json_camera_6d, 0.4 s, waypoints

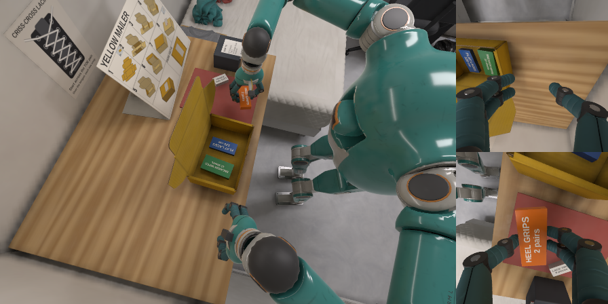R 62 -204 757, -5 34 94, -99 7 -8, 34, tips 0 -25 145, 12 26 146, -12 26 147. L -6 187 518, -30 11 95, -32 92 -21, 50, tips 0 34 145, 12 -33 147, -12 -33 147. Base. Camera 741, 5 -34 -94
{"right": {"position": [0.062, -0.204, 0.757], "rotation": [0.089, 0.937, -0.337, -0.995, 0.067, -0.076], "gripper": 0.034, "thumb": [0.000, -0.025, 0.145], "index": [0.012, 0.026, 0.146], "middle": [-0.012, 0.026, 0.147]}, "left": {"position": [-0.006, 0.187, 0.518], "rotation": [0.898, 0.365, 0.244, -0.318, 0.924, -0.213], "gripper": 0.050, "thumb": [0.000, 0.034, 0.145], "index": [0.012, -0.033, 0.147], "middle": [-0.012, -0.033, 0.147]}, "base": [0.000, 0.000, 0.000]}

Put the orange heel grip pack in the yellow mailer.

{"right": {"position": [0.041, -0.155, 0.717], "rotation": [0.537, 0.802, -0.264, -0.843, 0.492, -0.220], "gripper": 0.019, "thumb": [0.000, -0.003, 0.137], "index": [0.012, 0.009, 0.142], "middle": [-0.012, 0.008, 0.141]}, "left": {"position": [-0.006, 0.187, 0.518], "rotation": [0.898, 0.366, 0.244, -0.318, 0.924, -0.212], "gripper": 0.050, "thumb": [0.000, 0.034, 0.145], "index": [0.012, -0.033, 0.147], "middle": [-0.012, -0.033, 0.147]}, "base": [0.000, 0.000, 0.000]}
